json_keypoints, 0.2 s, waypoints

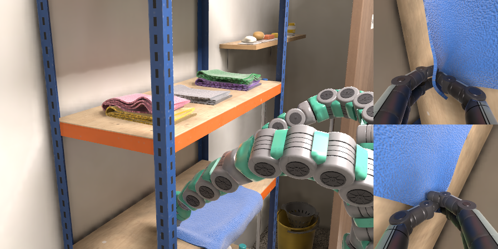R 648 -326 1002, 69 25 -68, 56 41 72, 0, tips 0 1 143, 12 -5 143, -12 6 148. L 724 67 1003, 62 -38 -68, -59 34 -73, 0, tips 0 7 146, 12 -3 147, -12 -7 148. Camera 246 1157 1671, 33 -90 -28, -94 -34 -1
{"right": {"points": [565.7, -355.9, 1083.7, 642.7, -330.3, 994.7, 654.0, -322.2, 1009.0], "thumb": [0.0, 0.6, 142.5], "index": [11.5, -5.4, 143.0], "middle": [-11.5, 6.2, 147.7]}, "left": {"points": [649.1, 113.1, 1084.8, 717.9, 70.4, 995.7, 729.6, 63.5, 1010.3], "thumb": [0.0, 7.1, 145.7], "index": [11.5, -3.3, 147.1], "middle": [-11.5, -6.6, 147.7]}}

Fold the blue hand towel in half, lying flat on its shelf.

{"right": {"points": [606.8, -363.2, 1068.6, 693.4, -339.9, 988.3, 703.6, -332.5, 1003.8], "thumb": [0.0, 24.9, 125.0], "index": [11.5, -23.2, 131.2], "middle": [-11.5, -20.9, 131.8]}, "left": {"points": [691.6, 106.6, 1067.8, 768.4, 60.2, 987.4, 778.7, 53.9, 1003.4], "thumb": [0.0, -25.9, 123.2], "index": [11.5, 22.9, 131.2], "middle": [-11.5, 21.4, 131.3]}}
